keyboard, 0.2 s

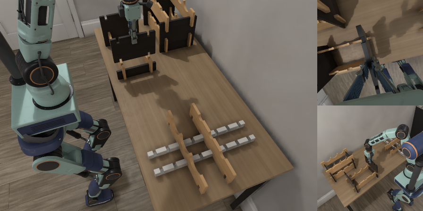R -114 663 895, 0 100 0, 36 0 -93, 11. Base. Camera 1642, 1 80 60, 100 -1 0

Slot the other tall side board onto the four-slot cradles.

> d1 f13 w1 k1 l1 x11
